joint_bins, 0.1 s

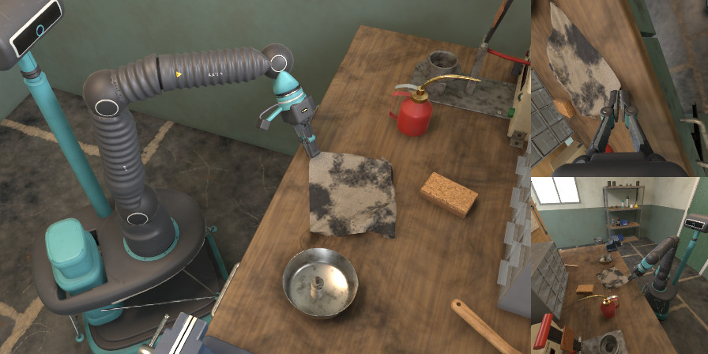R joints 13 -1 94 -31 72 -24, 506 -216 851, 15 -54 -83, -25 79 -56, 2. Torso joints 148. Camera 135 -962 1804, 19 59 -78, 93 -37 -5

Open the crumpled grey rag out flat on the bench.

128 128 128 128 128 129 53 128
